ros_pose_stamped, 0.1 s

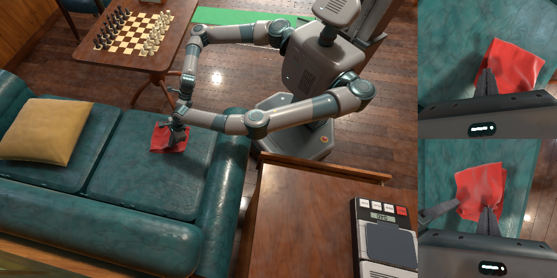R 690 -259 505, 44 19 -88, -63 -63 -45, 2. L 789 -168 503, 34 -11 -93, -7 -99 9, 2. Camera 885 471 1604, -22 -44 -87, -85 52 -5
right_pose: {position: {x: 0.6897, y: -0.2591, z: 0.5052}, orientation: {x: -0.886, y: 0.392, z: -0.169, w: 0.182}}
right_gripper: {position: 0.0020}
left_pose: {position: {x: 0.7885, y: -0.1681, z: 0.5031}, orientation: {x: 0.983, y: -0.028, z: 0.174, w: 0.053}}
left_gripper: {position: 0.0020}

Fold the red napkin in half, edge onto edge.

right_pose: {position: {x: 0.6678, y: -0.2426, z: 0.4909}, orientation: {x: -0.886, y: 0.392, z: -0.167, w: 0.181}}
right_gripper: {position: 0.0000}
left_pose: {position: {x: 0.7708, y: -0.1527, z: 0.4910}, orientation: {x: 0.989, y: -0.028, z: 0.141, w: 0.041}}
left_gripper: {position: 0.0000}
